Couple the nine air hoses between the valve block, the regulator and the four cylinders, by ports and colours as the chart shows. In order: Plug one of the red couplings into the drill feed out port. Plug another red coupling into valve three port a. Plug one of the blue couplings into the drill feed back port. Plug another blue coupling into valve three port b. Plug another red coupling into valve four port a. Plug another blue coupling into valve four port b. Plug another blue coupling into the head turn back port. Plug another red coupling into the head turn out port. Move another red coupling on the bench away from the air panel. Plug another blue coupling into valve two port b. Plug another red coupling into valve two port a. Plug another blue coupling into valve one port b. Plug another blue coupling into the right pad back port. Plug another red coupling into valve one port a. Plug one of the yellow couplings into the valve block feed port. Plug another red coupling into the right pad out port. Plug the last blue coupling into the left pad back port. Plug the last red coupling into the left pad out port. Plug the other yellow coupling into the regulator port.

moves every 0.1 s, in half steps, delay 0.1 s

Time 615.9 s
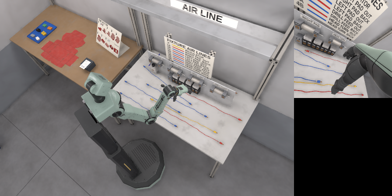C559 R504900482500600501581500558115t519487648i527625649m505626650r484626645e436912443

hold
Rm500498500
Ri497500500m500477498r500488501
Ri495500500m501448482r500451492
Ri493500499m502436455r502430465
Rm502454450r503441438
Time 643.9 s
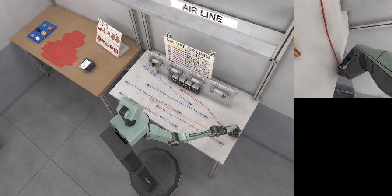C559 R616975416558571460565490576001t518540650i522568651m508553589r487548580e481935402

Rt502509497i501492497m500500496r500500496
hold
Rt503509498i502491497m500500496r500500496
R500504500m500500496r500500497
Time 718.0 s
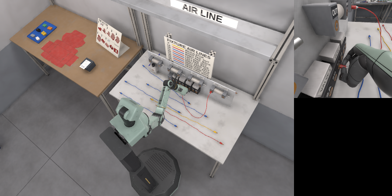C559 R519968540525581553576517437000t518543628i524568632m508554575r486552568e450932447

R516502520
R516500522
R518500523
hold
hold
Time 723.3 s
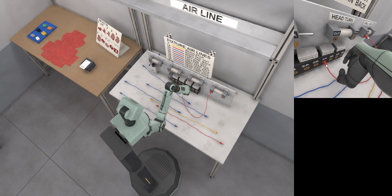C559 R514949519501598522600499501011t523535629i524578630m508553590r487548580e451937436

R504502487474480492500
R504504489474480490500
R504506489476482490500
R506508487476482488500
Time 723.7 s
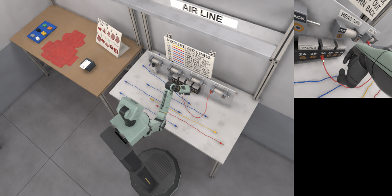C559 R515950515505600503598495518011t523535629i524578630m508553590r487548580e451937437

R508510486474482488500
R508514486474482490500
R506516489476480490500
R506518489474480490500
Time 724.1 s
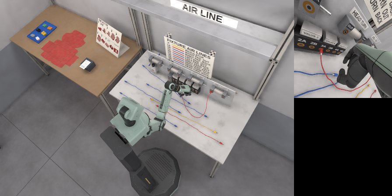C559 R517952511514598484594492533011t523535629i524578630m508553590r487548580e450937437

R508520486474482490500
R510522486476482488500
R510526486476482488500
R510528486476482490500
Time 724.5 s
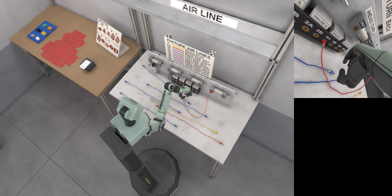C559 R520957508525591468587493548011t523535629i524578630m508553590r487548580e448938436

R512530486474482490500
R512530488476482490500
R510528490480484491500
R509522492485488493500
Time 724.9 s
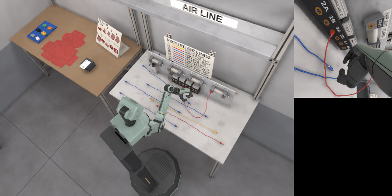C559 R523963504536582456580497560011t523535629i524578630m508553590r487548580e447939433

R507518495489490494500
R504510497493494497500
R502504498
hold
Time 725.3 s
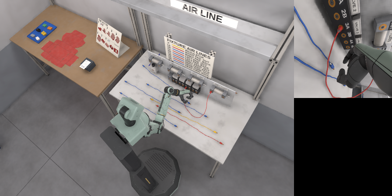C559 R525966503542577452576500565011t523535629i524578630m508553590r487548580e447940432

R500500500500500500500
hold
R500502498
R503506495
R505508495
R503510495498500500500
